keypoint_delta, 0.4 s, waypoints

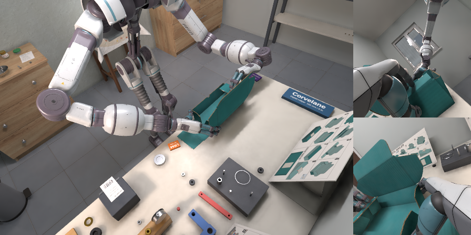R 58 870 691, 62 46 64, 72 0 -69, 119, tips 22 -37 138, 30 155 136, 6 151 141. L 246 831 857, -40 72 -56, 58 68 45, 54, tips 21 -20 153, 30 -94 155, 5 -96 155. Base. Camera 907, -8 77 63, 99 10 0

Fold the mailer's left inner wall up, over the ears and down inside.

R500501500501500501501499501t500512507i500500499m500489508 L500501500498497497503503501t501500501i500500500m500500500 B500500500
